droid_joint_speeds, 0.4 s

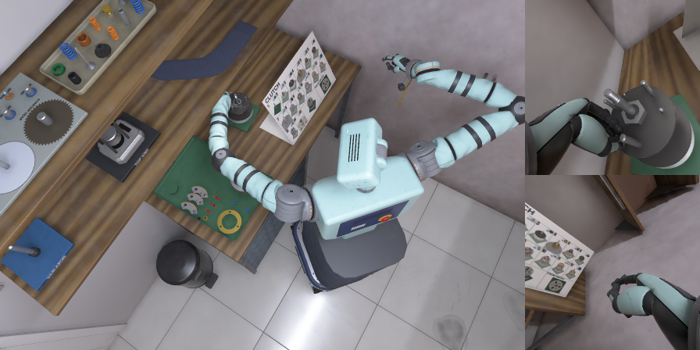R joints 47 109 -28 133 88 -59 71, 440 -317 1163, 26 2 -97, 96 8 26, 0, tips 28 65 80, 24 92 102, 4 34 54. L joints 69 52 -67 55 93 -50 23, 672 322 928, 0 0 -100, -99 17 0, 5, tips 13 -29 104, 20 -46 105, 4 -47 105. Torso joints 287. Base. Camera -250 330 2351, 35 -3 -93, -31 -95 -8

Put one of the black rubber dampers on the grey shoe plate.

[0.00, 0.00, 0.00, 0.00, 0.00, 0.00, 0.00, 1.00, 0.000, 0.000, 0.000, 0.000, 0.000, 0.000, 0.000, 0.000, 0.000, 0.00, 0.00, 0.00, 0.00, 0.00, 0.00, 0.00, 0.84, 0.001, 0.016, 0.001, 0.000, -0.015, 0.000, 0.000, -0.015, 0.002, 0.000, 0.000, 0.000, 0.000]
